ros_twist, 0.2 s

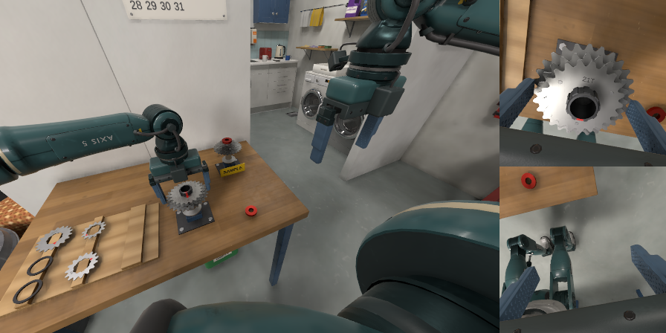R 279 -309 299, 0 0 -100, 0 -100 0, 110. L 480 -13 119, 0 0 -100, 0 -100 0, 110. Base. Camera 107 -37 466, 71 -33 -62, -42 -91 0

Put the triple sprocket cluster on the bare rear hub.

right_twist: {linear: {x: 0.000, y: 0.000, z: 0.000}, angular: {x: 0.00, y: 0.00, z: 0.00}}
right_gripper: {position: 0.110}
left_twist: {linear: {x: 0.000, y: 0.000, z: 0.023}, angular: {x: 0.00, y: 0.00, z: 0.00}}
left_gripper: {position: 0.110}
cmd_vel: {linear: {x: 0.000, y: 0.000}, angular: {z: 0.00}}
